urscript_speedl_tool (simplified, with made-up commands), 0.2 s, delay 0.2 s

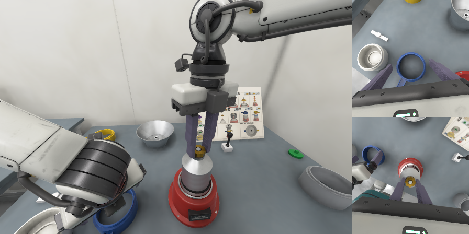R 59 213 231, 0 100 0, 91 0 41, 36. L -178 358 187, -31 89 34, 73 0 68, 128. Base. Camera 1208, 0 46 89, 100 0 0

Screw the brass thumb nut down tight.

right: speedl(in_tool([-0.002, 0.001, 0.000, 0.00, -0.01, 1.56]), a=5)
right: rq_move(197)
left: speedl(in_tool([0.000, 0.000, 0.000, 0.00, 0.00, 0.00]), a=5)
left: rq_move(0)
set_base([0.000, 0.000, 0.00])
